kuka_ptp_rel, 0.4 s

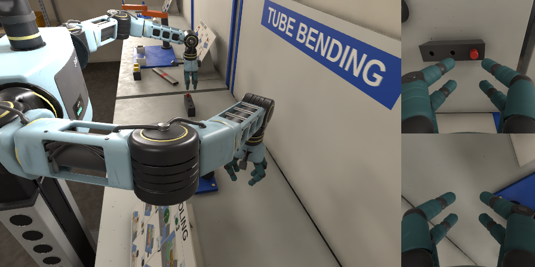R joints 97 32 -108 82 -82 77 79, 540 -159 162, 0 0 -100, -86 52 0, 32, tips 18 -24 131, 19 24 131, -19 24 131, -19 -24 131. L joints 90 69 -105 72 -84 76 90, 492 494 125, -1 -2 -100, 4 100 -2, 35, tips 18 26 131, 19 -26 131, -19 -25 131, -19 25 131. Torso joints 740. Base. Camera 315 -601 685, 16 77 -62, 98 -20 2

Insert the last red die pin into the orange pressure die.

R: GRIP(32.1)
L: PTP_REL {A1 -1.14, A2 -0.71, A3 -0.21, A4 -1.01, A5 -0.03, A6 -1.28, A7 -0.03}
